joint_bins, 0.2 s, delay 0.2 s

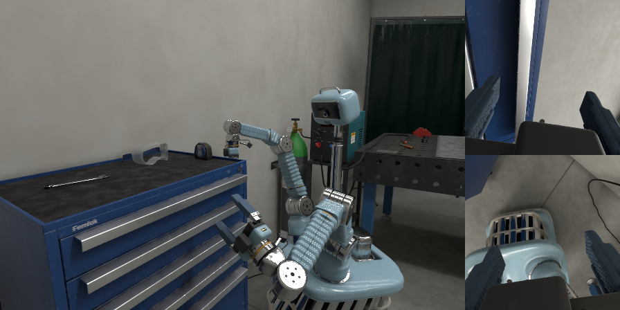R joints -21 8 2 73 -19 106 19, 424 -202 839, 0 0 -100, 0 -100 0, 94. L joints 37 23 -9 74 106 104 -24, 536 461 893, 52 -69 50, -40 32 86, 94. Torso joints 180. Camera 624 1164 1190, -14 -97 -19, -99 15 -2

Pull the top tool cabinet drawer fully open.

128 128 128 128 128 128 128 255 125 131 135 134 143 125 122 255 128
